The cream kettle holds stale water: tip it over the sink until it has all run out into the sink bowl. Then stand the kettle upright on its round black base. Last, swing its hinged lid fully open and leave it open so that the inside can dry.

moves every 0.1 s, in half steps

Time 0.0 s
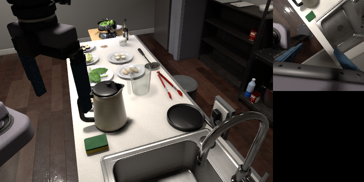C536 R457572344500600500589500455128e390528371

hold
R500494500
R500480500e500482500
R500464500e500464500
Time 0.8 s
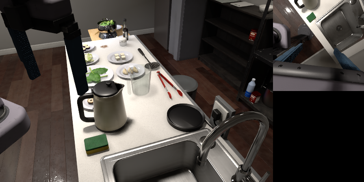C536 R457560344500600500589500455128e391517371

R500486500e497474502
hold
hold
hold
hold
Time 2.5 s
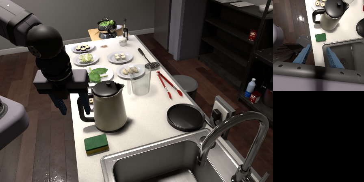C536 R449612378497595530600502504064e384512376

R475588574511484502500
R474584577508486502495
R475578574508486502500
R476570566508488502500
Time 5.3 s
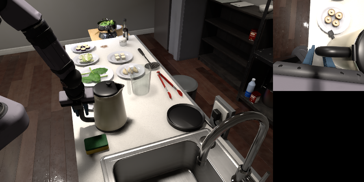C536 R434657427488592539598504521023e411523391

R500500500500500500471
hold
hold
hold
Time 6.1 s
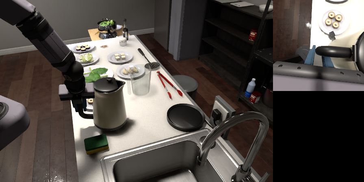C536 R434648427485592537598508521023e406520389

R504422502507500486500
R506444501
R506470501503500491500
hold
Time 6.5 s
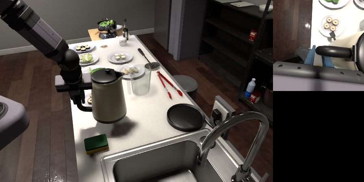C536 R434640427486591538598506521023e397516386

hold
hold
R513486494503510491500
R521482488503522493500
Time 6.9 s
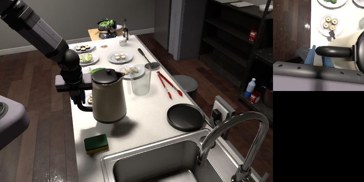C536 R435639427487591539599507516024e397516386

R529480483501530494500
R534480480499538496500
R542478477501544494500
R546476475502546492500
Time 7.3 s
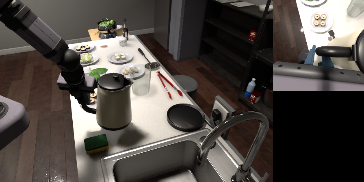C536 R443637423495591541598511486024e396515384

R543476474502546492500
R541476475502546496500
R544476476502548499500
R551478476500548500500
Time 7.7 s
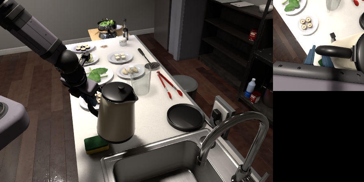C536 R452633418506590543586517452024e394515381

R557476477500546500500
R561476479501544502500
R567476482501544502500
R571480484503546501500
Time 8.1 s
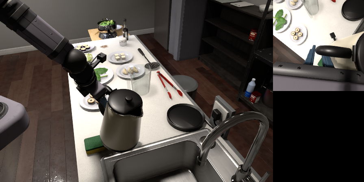C536 R465630414514588545564527428024e398516380

R578480484503546501500
R584480485504546502500
R589478489507546503500
R591476493507544500500
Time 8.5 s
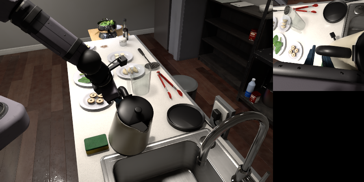C536 R484627413524585547533538414023e405519379

R593474492507544500500
R594474490508544502500
R593478492510544501500
R595478492512544499500
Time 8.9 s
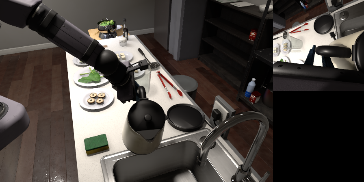C536 R505624412536580547502550414023e414524379

R592478490516540499500
R584474485518536498500
R569472478521534498500
R556466473524528496500
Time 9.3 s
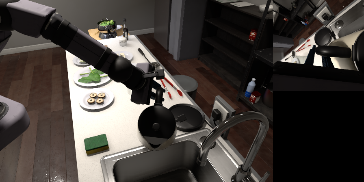C536 R523619409550570551480567428023e421530377

R528468467527518494500
R505470461531508492500
R491476458532502493500
R487482458530500495500
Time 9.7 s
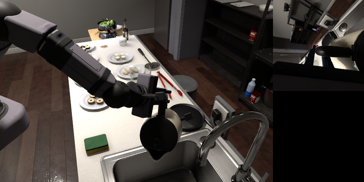C536 R525615401556551565481585451023e424533369

R487488458527500494500
R487492458524500496500
R487494458523500499500
R490496459525500498500
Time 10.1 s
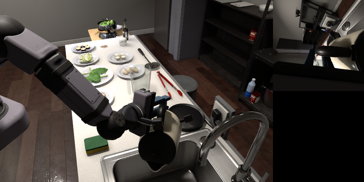C536 R524615392558534574484594469023e427539360

R490500459527500497500
R491504461527500497500
R489500462526500495500
R487498463526500495500
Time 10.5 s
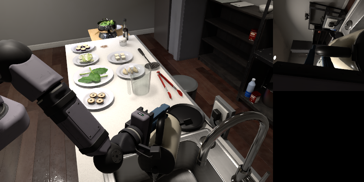C536 R522616383558517580487599489023e431550351

R487494463527502494500
R487492466527500494500
R490490466527500494500
R491486465527500494500
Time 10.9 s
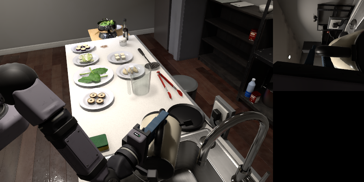C536 R520616376559498581491599509023e433560344

R490486463530500495500
R490486463530500495500
R489488464529500493500
R490484463529502493500
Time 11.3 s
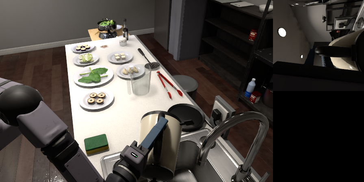C536 R519615368558480579495596528023e434571340

R491486468526500495500
R492488477523500495500
R494492487
hold
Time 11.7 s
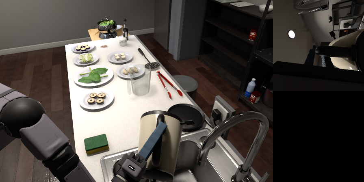C536 R518614363558470576498592538023e434578338

R497494499504500499500
R498494501506500498500
hold
R498494501506498498500
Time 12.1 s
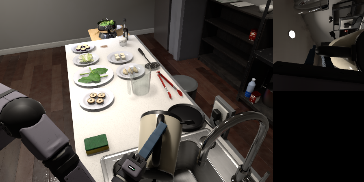C536 R518613363558469576498592539023e434578338

hold
R498496501504500499500
hold
hold
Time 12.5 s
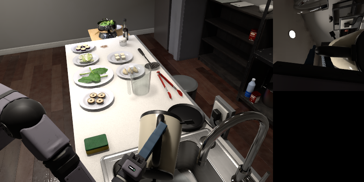C536 R518613363557469576498592540023e434579338

hold
hold
hold
hold
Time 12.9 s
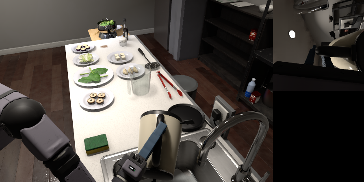C536 R518613363557469576498592540023e434579338

hold
hold
hold
hold
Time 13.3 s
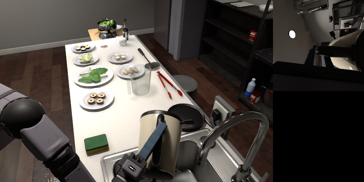C536 R518613363557469576497592540023e434579338

hold
hold
hold
hold
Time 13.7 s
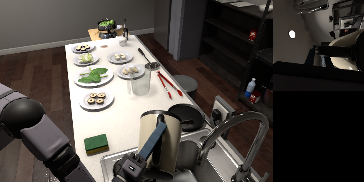C536 R518613363557469576497592540023e434579338

hold
hold
hold
hold
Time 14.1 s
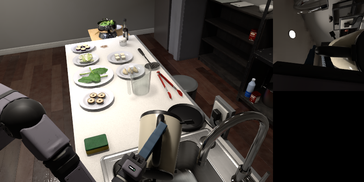C536 R518613363557469576497592540023e434579338

R500492522494498502500
R499488546481494503500
R497484572467492505500
R494486588458490506500
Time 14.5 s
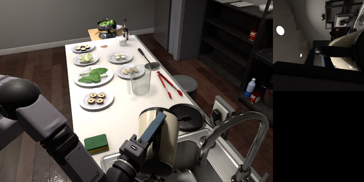C536 R518612375555488582492598519023e434568341

R493484598454488506500
R497484600453486505500
R497486598452482503500
R496490592451480501500
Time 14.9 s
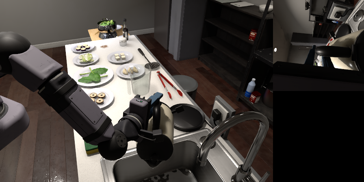C536 R517611396545524586488597479023e431547354

R497498583451478499500
R499506578452476496500
R501512574455472494500
R503516570458468491500
